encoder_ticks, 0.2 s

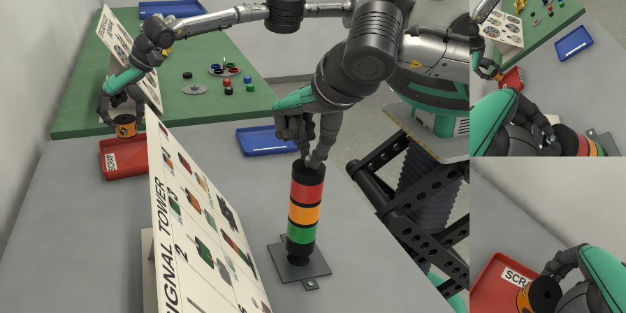R joints 100 6 -101 31 -93 52 -157, 751 -93 110, -1 -1 -100, 99 11 -1, 43, tips 15 17 124, 24 76 125, 6 75 125, -10 43 56, -22 42 51. L joints 135 80 -116 104 128 -77 -54, 433 301 217, 1 1 -100, -24 97 1, 1, tips 16 -36 123, 16 -60 124, 7 -45 63, -10 -42 56, -22 -41 51. Torso joints 246. Base. Camera 614 761 518, -12 -84 -53, -99 15 -1
3180,2120,894,2400,990,2640,259,43,15,17,124,24,76,125,6,75,125,-10,43,56,-22,42,51,3588,2958,728,3230,3503,1168,1434,1,16,-36,123,16,-60,124,7,-45,63,-10,-42,56,-22,-41,51,246,0,0,2048

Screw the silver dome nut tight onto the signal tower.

3184,2123,894,2405,989,2643,262,29,16,31,122,23,68,124,6,68,123,-10,43,56,-22,42,51,3572,2829,689,3097,3633,1017,1106,0,16,-44,120,17,-51,121,7,-44,63,-11,-43,56,-21,-41,51,244,0,0,2048
